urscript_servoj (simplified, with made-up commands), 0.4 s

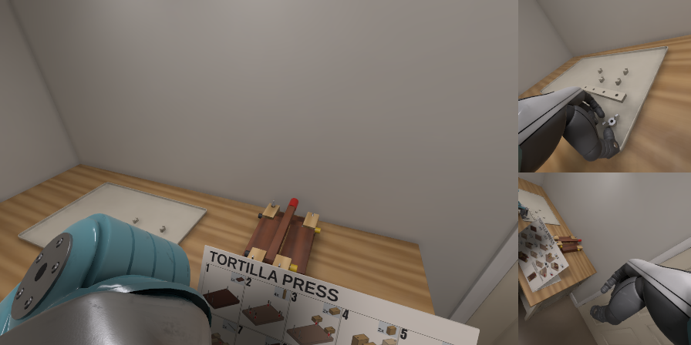R joints 111 33 -38 79 100 -115 -1, 419 -200 584, 0 0 -100, 50 87 0, 17, tips 15 24 124, 15 69 125, 7 44 74. L joints -48 1 66 113 30 -50 52, 3 627 22, 27 3 -96, 12 -99 0, 14, tips 17 -27 106, 17 -68 108, 6 -44 74. Torso joints 394. Base. Head 60 31. Camera 86 78 613, 43 74 -52, 87 -50 0
right: servoj([1.9300, 0.5784, -0.6608, 1.3753, 1.7469, -2.0072, -0.0190])
right: rq_move(210)
right: set_thumb([0.015, 0.024, 0.124])
right: set_index([0.015, 0.069, 0.125])
right: set_middle([0.007, 0.044, 0.074])
left: servoj([-0.8384, 0.0144, 1.1534, 1.9662, 0.5228, -0.8773, 0.9033])
left: rq_move(218)
left: set_thumb([0.017, -0.027, 0.106])
left: set_index([0.017, -0.068, 0.108])
left: set_middle([0.006, -0.044, 0.074])
set_torso([0.394])
set_base([0.000, 0.000, 0.0000])
set_head([1.0482, 0.5446])

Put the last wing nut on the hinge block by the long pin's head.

right: rq_move(209)
right: set_index([0.015, 0.070, 0.125])
left: servoj([-0.8236, 0.0389, 1.1539, 1.9324, 0.5210, -0.8668, 0.9021])
left: rq_move(217)
set_base([0.000, 0.000, -0.0001])
